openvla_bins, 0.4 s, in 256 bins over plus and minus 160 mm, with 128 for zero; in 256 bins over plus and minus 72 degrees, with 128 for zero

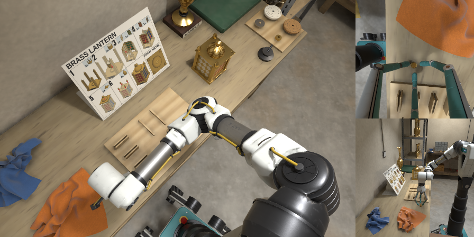R -225 277 944, -9 37 93, -39 -87 30, 33, tips 0 -23 199, 20 11 200, -20 11 199. Base. Camera 1808, 9 -37 -93

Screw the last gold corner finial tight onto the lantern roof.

127 131 137 128 128 128 48 128 128 128 128 128 128 128 128 128 128 128 128
